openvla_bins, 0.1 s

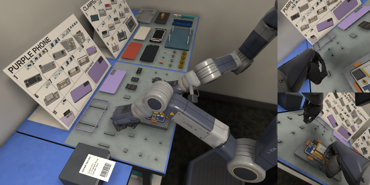R 102 59 808, -4 69 72, -96 -23 17, 0, tips 18 36 106, 19 53 107, 7 44 68, -10 41 61, -21 40 55. L -43 125 728, 3 71 70, 95 20 -23, 0, tips 18 -40 106, 19 -51 107, 7 -44 64, -10 -43 57, -22 -41 52. Base. Camera 636, -3 -71 -71

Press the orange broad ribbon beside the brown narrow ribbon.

128 127 128 128 128 128 1 128 128 128 128 128 128 128 128 128 128 128 128 128 128 128 128 128 128 128 128 128 0 128 128 128 128 128 128 128 128 128 128 128 128 128 128 128 128 128 128
